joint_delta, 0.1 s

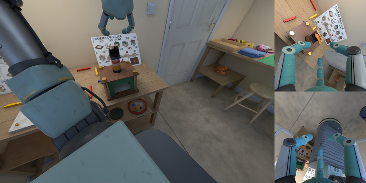R joints 3 124 -7 108 -67 89 -19, 335 -427 207, 0 29 -96, -100 0 0, 49, tips 0 -33 147, 28 16 147, -28 16 146. L joints 11 138 28 124 -125 137 56, 281 441 420, 21 71 -68, 20 65 73, 59, tips 0 38 146, 32 -19 146, -33 -19 146. Torso joints 212. Base. Head 50 45. Camera 75 62 491, 45 54 -71, 77 -64 0

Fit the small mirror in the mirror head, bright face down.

done
